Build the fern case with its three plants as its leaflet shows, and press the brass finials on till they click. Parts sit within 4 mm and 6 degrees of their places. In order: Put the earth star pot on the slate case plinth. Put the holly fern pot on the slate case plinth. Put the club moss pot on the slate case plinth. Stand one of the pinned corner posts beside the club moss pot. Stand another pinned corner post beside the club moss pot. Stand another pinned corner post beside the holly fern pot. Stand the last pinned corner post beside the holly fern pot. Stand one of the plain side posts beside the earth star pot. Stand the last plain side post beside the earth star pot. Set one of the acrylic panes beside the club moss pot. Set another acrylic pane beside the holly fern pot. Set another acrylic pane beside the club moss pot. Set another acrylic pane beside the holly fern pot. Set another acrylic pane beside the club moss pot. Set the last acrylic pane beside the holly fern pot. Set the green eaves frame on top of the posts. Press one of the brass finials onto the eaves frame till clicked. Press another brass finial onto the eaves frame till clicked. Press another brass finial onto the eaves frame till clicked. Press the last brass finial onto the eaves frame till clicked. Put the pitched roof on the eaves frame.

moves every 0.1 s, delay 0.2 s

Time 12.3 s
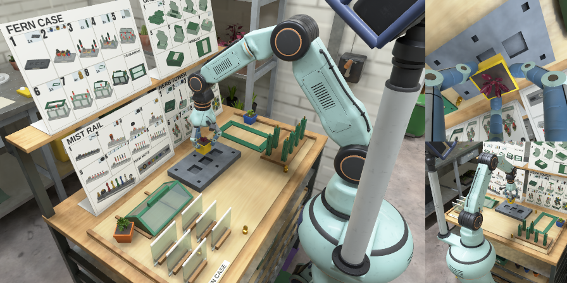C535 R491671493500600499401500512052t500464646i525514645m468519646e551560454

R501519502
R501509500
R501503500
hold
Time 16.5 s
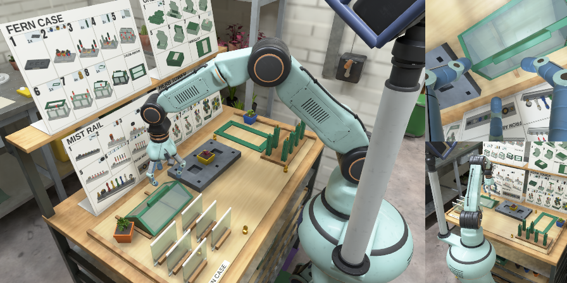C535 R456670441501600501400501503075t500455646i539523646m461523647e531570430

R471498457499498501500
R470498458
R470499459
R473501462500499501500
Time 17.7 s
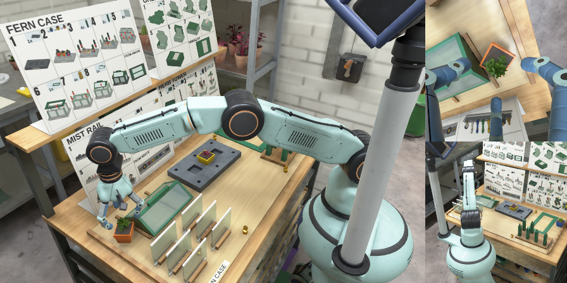C535 R432674405500600500400500499075t500455646i539523646m461523647e516594414

R500520500
R499527500
R499529500499500500500t500505500i496498500m504497500
R499525499
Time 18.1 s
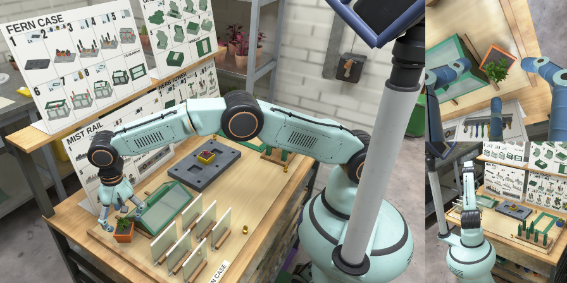C535 R432680405500600500400500499075t500455646i539523646m461523647e515597414

R499520500t500505500i496498500m504497500
R499510500500500500500t500504500i496498500m505498500
R500503500t500504500i496498500m505498500
Rt500504500i496498500m505498500
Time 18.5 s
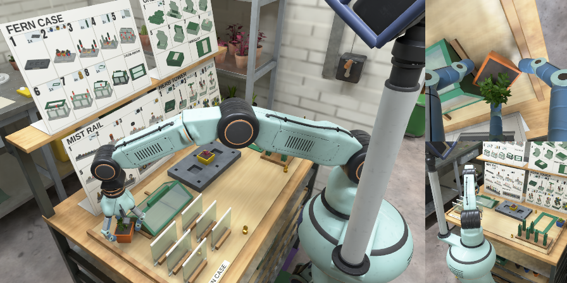C535 R431689405500600500400500499067t500459646i536521646m464520647e514600414

Rt500504500i496498500m505497500
Rt500504500i501500500m500500499
Rt500504500i501501500m500500499
Rt500499500i499500500m502500499
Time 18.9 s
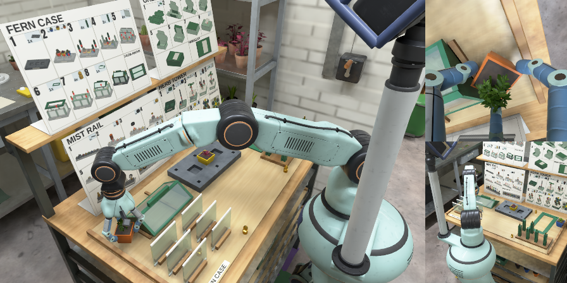C535 R431690405500600500400500499057t500465646i533519647m468518647e513601414

Rt500502500i493496499m507496499
Rt500506498i488494497m512493497
Rt500510497i486492496m514492496
hold
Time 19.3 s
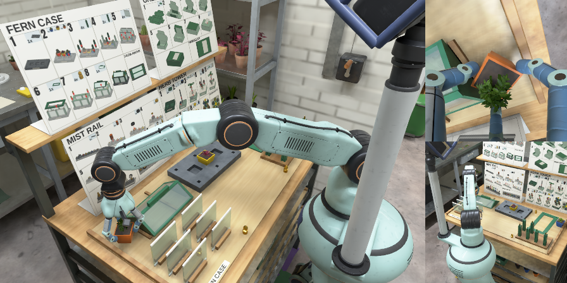C535 R431690405500600500400500499055t500467646i533518647m469517646e513601414

Rt500508498
Ri487494496
Rm513494496
R500498500
R500490500
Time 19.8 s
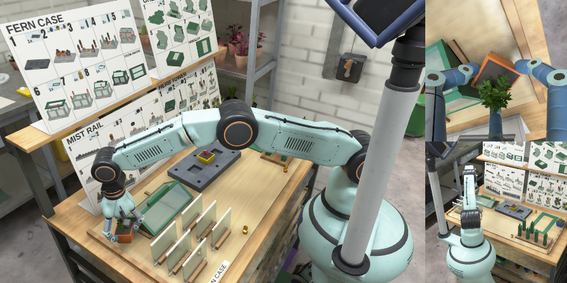C535 R431690405500600500400500499054t500467646i533518646m469516646e513601414

R501479500
R504467503
R507458509
R513460520
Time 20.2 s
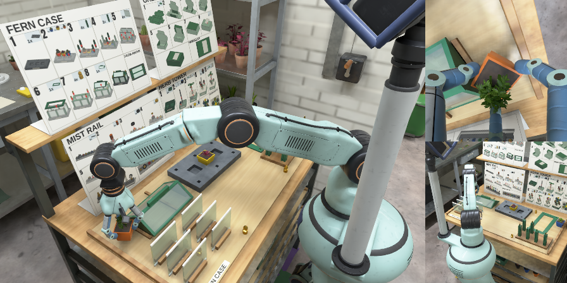C535 R431684405500600500400500499053t500467646i533517646m469516646e515596414

R519467529500499499500
R520480529500494499500
R518490525500488500500
R520495530500487500500
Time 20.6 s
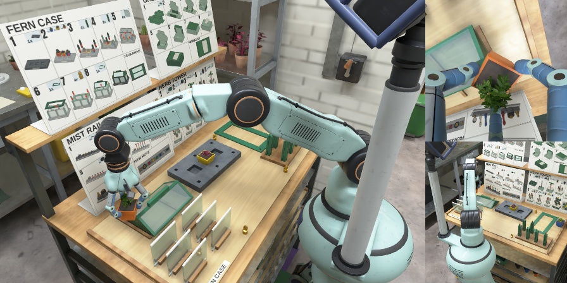C535 R438668415500600499400500497053t500467646i532517646m469516646e522582420

R523496536500488499500i487495497m514495496
R526497540500488499500
R529499542501489500500
R531498542501489500500
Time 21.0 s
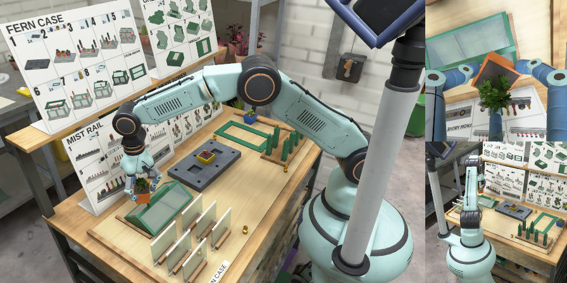C535 R445666426500600499402500481053t500468646i532518646m469517646e527575425

R532497542500489499500
R533497543500489499500
R534498544500489500500
R532498544500489500500
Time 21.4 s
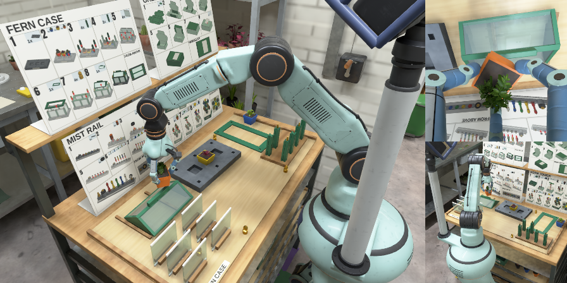C535 R459665445500600499407500464053t500468646i533518646m470517646e536566433

R529498544501489499500
R528498543501490499500
R529498544501490500500i486495496
R529497544500489500500
